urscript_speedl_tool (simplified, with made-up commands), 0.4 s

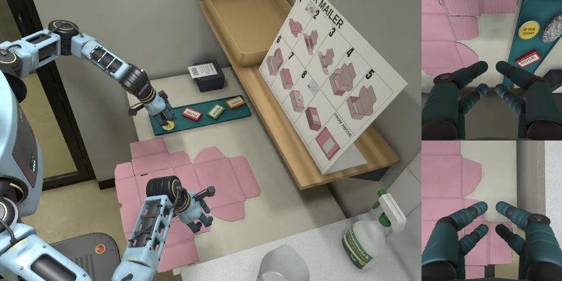R 29 939 474, 45 88 14, 31 0 -95, 10, tips 19 -13 131, 19 13 131, -19 13 131, -19 -13 131. L -96 941 858, 44 88 15, -31 0 95, 9, tips 19 13 131, 19 -13 131, -19 -13 131, -19 13 131. Base. Camera 1906, 4 78 63, 100 -6 0

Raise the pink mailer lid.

right: speedl(in_tool([-0.002, 0.000, 0.037, 0.22, -0.06, 0.11]), a=5)
right: rq_move(215)
right: set_thumb([0.000, -0.021, 0.001])
right: set_index([0.000, 0.019, 0.000])
right: set_middle([0.000, 0.020, 0.000])
right: set_ring([0.000, -0.021, 0.000])
left: speedl(in_tool([0.059, -0.047, 0.019, 0.01, -0.13, 0.01]), a=5)
left: rq_move(218)
left: set_thumb([0.000, 0.014, -0.002])
left: set_index([0.000, -0.013, 0.000])
left: set_middle([0.000, -0.013, 0.000])
left: set_ring([0.000, 0.015, 0.000])
set_base([0.000, 0.000, 0.000])
